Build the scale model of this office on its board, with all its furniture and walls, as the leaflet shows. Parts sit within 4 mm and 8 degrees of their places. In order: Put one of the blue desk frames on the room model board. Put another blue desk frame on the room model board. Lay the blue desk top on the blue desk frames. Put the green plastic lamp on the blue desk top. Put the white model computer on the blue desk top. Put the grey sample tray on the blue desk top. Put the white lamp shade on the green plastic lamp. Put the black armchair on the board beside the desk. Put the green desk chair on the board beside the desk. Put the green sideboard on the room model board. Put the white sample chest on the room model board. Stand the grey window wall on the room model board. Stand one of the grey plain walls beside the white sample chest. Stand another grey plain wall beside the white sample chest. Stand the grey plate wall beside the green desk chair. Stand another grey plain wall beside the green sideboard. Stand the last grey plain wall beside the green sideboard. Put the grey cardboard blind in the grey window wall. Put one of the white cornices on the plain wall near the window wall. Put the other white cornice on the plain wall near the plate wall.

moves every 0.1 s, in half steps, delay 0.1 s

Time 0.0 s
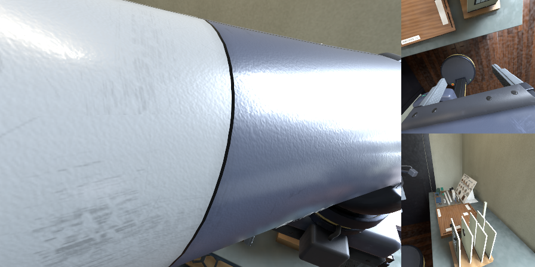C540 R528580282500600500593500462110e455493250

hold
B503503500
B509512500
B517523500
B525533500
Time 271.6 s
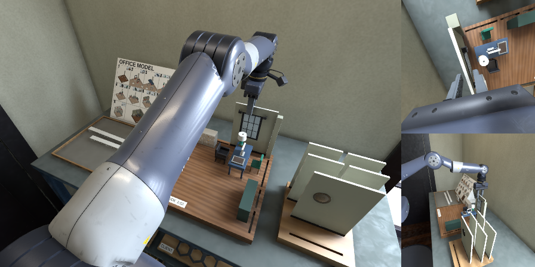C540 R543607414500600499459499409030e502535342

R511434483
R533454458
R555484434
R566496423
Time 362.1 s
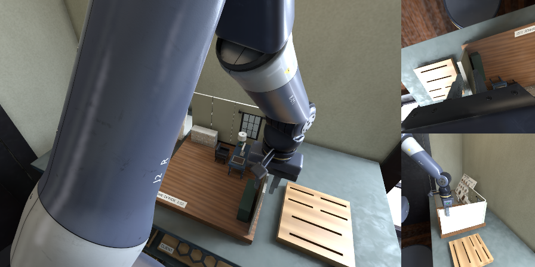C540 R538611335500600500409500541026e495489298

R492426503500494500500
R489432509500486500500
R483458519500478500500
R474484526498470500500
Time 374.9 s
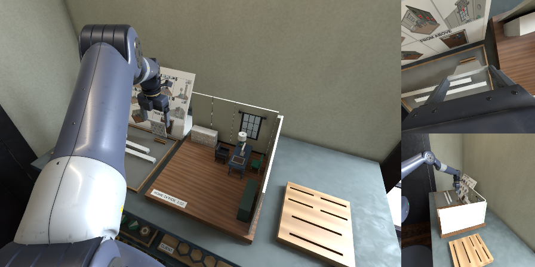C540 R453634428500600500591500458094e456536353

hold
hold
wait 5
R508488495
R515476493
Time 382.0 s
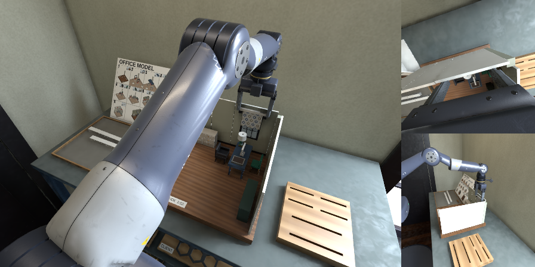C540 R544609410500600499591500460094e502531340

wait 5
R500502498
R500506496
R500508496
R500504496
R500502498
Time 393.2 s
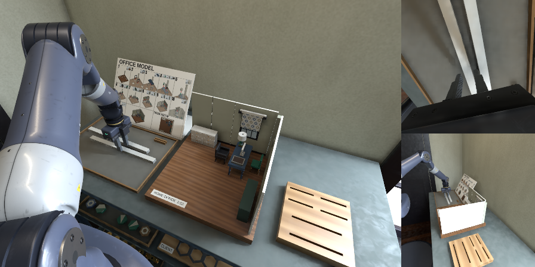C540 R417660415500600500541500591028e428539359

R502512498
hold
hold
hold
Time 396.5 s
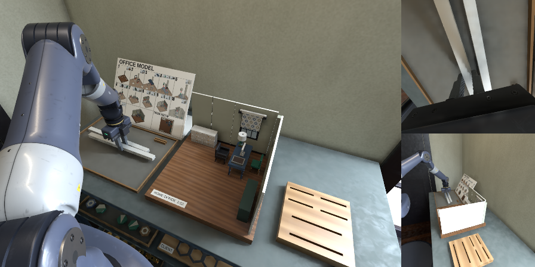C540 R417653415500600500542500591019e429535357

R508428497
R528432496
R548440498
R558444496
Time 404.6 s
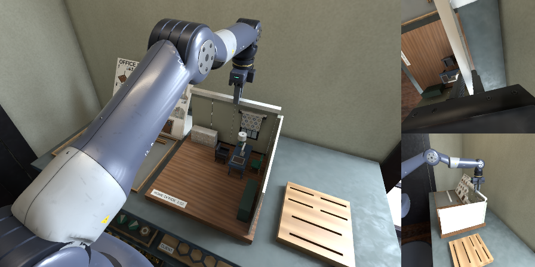C540 R531603419500600500541500591019e489533347

R500502496
R500500496
hold
R500500498
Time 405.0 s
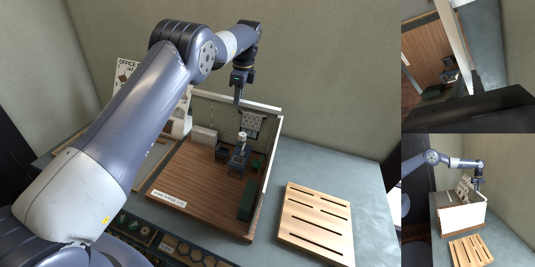C540 R531604419500600500541500591019e489533347

hold
hold
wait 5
R498500498
R498502500
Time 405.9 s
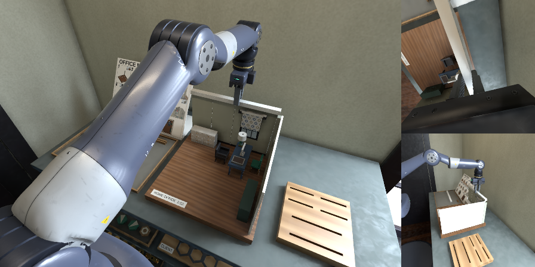C540 R531604419500600500541500591019e489533347

R498504500
R498504498
hold
R498498498
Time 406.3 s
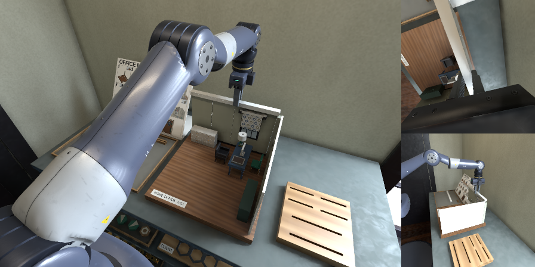C540 R531605419500600500541500591019e489534347

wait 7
R500500498
R500502500
R500504500
hold
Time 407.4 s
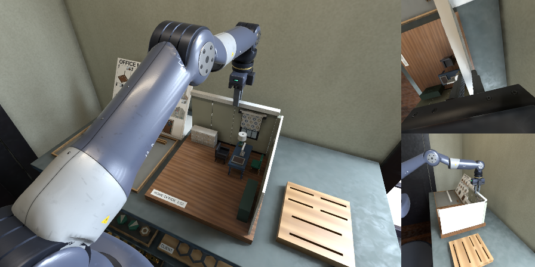C540 R531605420500600500541500591019e489534347

hold
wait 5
R498508496
R498510494
R498512494
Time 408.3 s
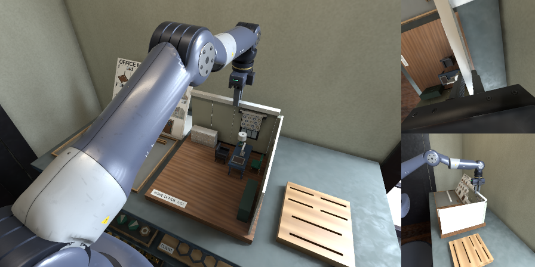C540 R531605420500600500541500591019e489534347

R500516494
hold
hold
R500516496
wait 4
R500508498
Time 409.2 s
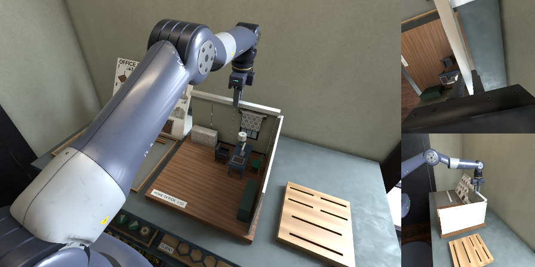C540 R531605419500600501541499591019e489533347

R500502498500500500514
R500500498500500500513
hold
hold
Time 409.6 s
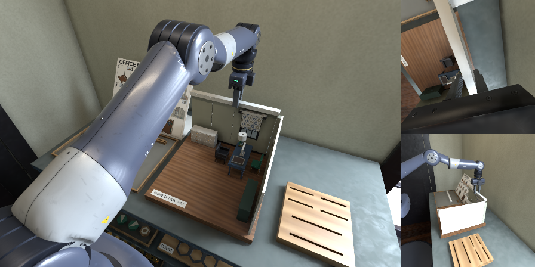C540 R531606420500600500541500591032e489534347

hold
hold
hold
R500482498
R496464496
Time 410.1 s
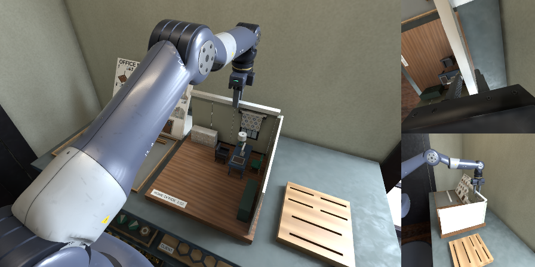C540 R531604419500600500541500591032e489533347

R477458488
R455462481
R434472467
R421484458
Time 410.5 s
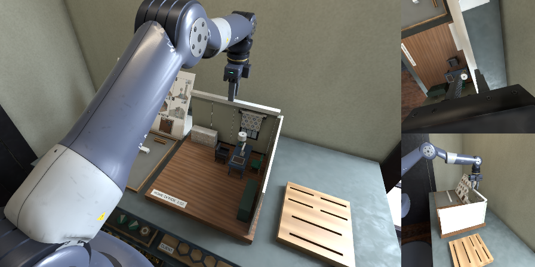C540 R522597416500600500541500591032e483520342

R413496461500502502500
R412506475
R410520493
R411528507
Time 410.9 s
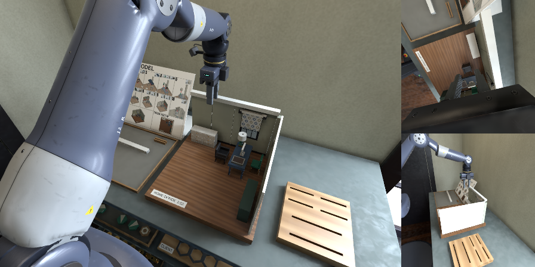C540 R503598411500600500542500591032e473508338

R413532516
R414530518500502500500
R415532516
R411534513
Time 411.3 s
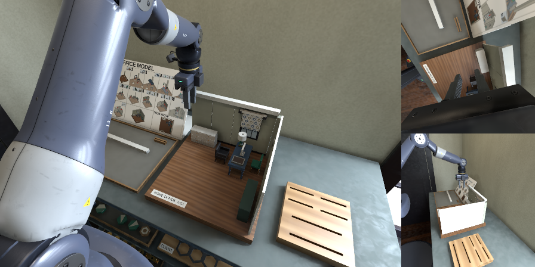C540 R483606415500600500543500590032e464509342

R415536512
R421536512
R419532514
R415530514
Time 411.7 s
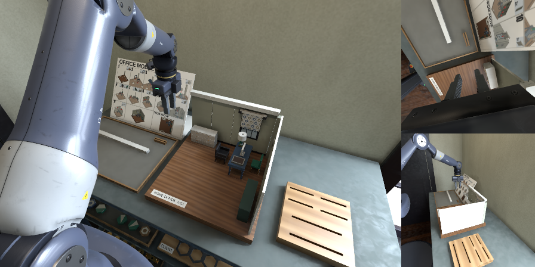C540 R465614419500600500543500590032e455512346

R411528511500502500500
R413528510
R417530510
R419536512
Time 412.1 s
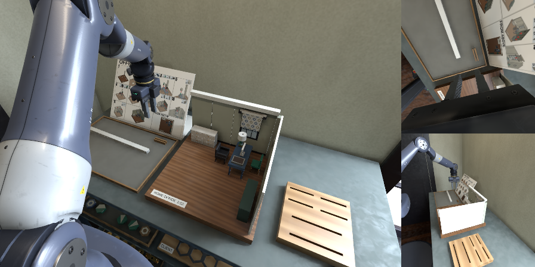C540 R445621422500600500544500590032e446517350

R421540510
R419542508
R419544508
R423544510
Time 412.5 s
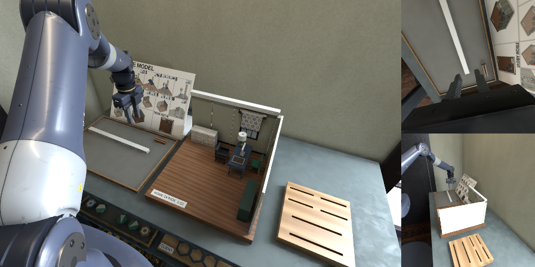C540 R427631425501600500544500590032e436526354

R423546514502500502500
R427548517
R441554516
R457558513
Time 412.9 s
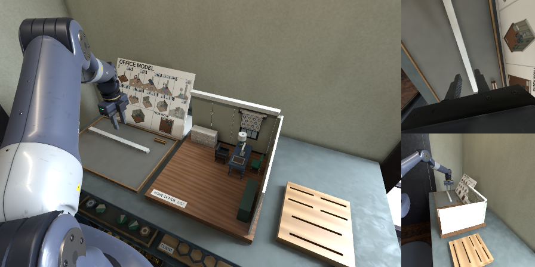C540 R411644429500600500544500590032e427539358

R475554508
R490542501
R498522498
R500506498
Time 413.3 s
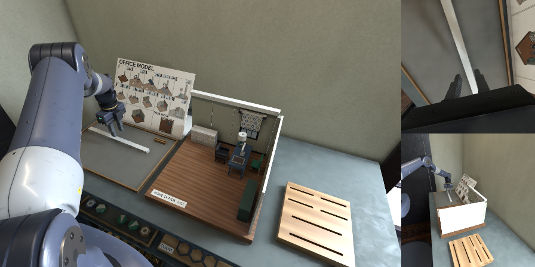C540 R408652430500600500544500590032e425547360

hold
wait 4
R502496498
hold
hold
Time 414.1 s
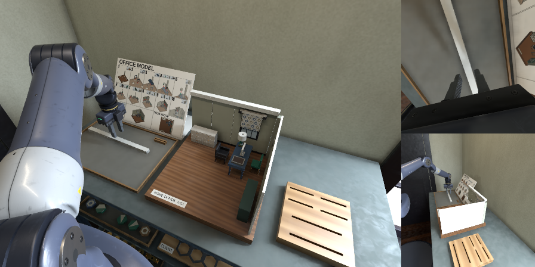C540 R408651430500600500544500590032e425547360

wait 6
R502510498
R502524498
R502536498
R502538498
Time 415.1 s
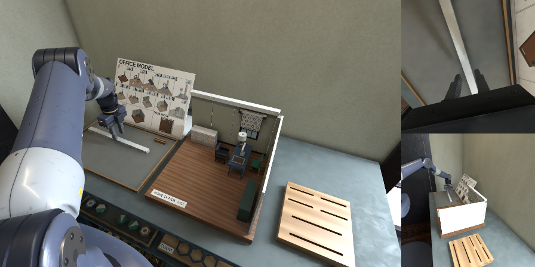C540 R409658430500600500544500590032e425551361

R502536496500502500500
R500526496
R500514496
hold
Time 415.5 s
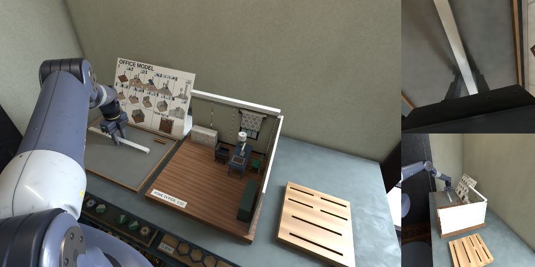C540 R409663430500600500545500589032e425556362

hold
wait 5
R500498498500500500491
hold
R502498498500500500491
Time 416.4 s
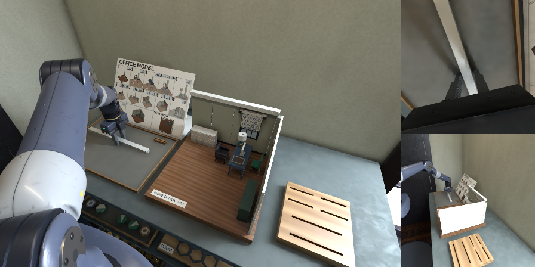C540 R409663430500600500545500589023e425556362

hold
R500496498500500500491
hold
R500498498
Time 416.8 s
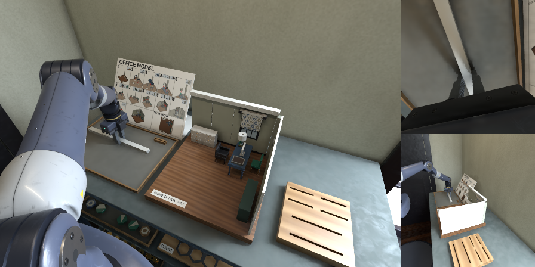C540 R409663430500600500545500589019e425556362

hold
hold
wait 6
R502486496
R500472496
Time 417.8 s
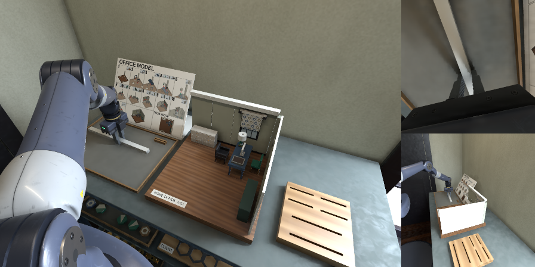C540 R409661430500600500545500589019e425555362

R500456496
R500444496
R509434491500502500500
R519430485500508500500
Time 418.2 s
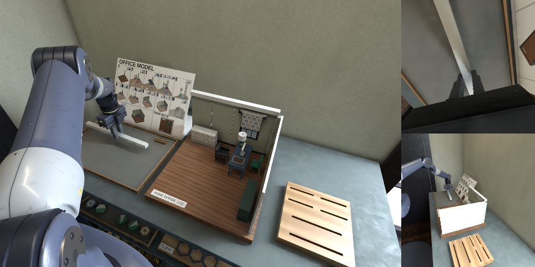C540 R409651429500600500545500589019e426545360

R534434474500514500500
R549442466500520500500
R557446462500522500500
R559446460500522500500
